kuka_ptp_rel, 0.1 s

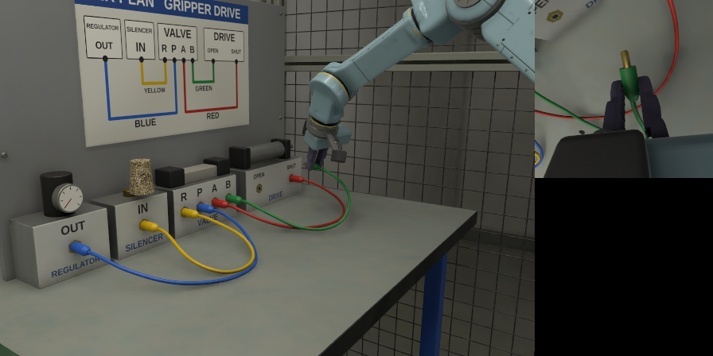R joints 35 49 25 77 -49 42 14, 703 -262 117, 38 -21 -90, -35 -93 7, 15. Torso joints 535. Base. Camera 140 681 324, 58 -79 -21, -81 -59 0

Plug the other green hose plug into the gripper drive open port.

PTP_REL {A1 -0.53, A2 1.51, A3 1.62, A4 -2.58, A5 -0.19, A6 1.49, A7 -4.58}
GRIP(0.4)
